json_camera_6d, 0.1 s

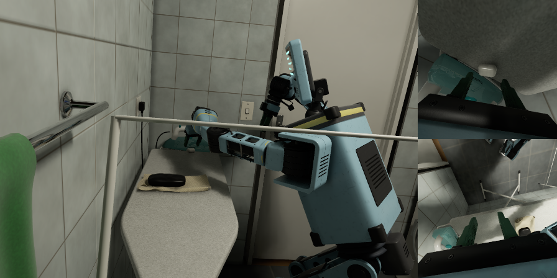R 248 -50 1366, -34 91 23, 6 26 -96, 46. L -93 28 1607, -28 73 62, -88 6 -47, 62. Camera 1374, 9 -96 -25
{"right": {"position": [0.248, -0.050, 1.366], "rotation": [0.939, 0.310, 0.146, 0.062, 0.265, -0.962], "gripper": 0.046}, "left": {"position": [-0.093, 0.028, 1.607], "rotation": [0.379, 0.678, -0.630, -0.882, 0.057, -0.468], "gripper": 0.062}}

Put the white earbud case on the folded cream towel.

{"right": {"position": [0.248, -0.050, 1.366], "rotation": [0.939, 0.310, 0.146, 0.062, 0.265, -0.962], "gripper": 0.046}, "left": {"position": [-0.095, 0.041, 1.615], "rotation": [0.379, 0.679, -0.629, -0.881, 0.056, -0.470], "gripper": 0.062}}
